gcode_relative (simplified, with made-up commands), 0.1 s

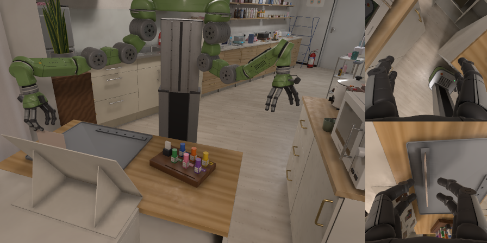R 544 -559 160, 5 17 -98, -96 27 0, 46, tips 18 -31 147, 18 31 147, -18 31 146, -18 -30 147. L 391 508 254, 15 15 -98, 46 -89 -6, 126, tips 18 74 147, 18 -74 147, -18 -74 147, -18 74 147. Base. Camera 1490 84 672, -90 -3 -43, -5 100 4

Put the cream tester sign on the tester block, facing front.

T1 G91 G1 X0.6 Y0.4 Z0.1 A0.0 B0.0 C0.2 S45.7
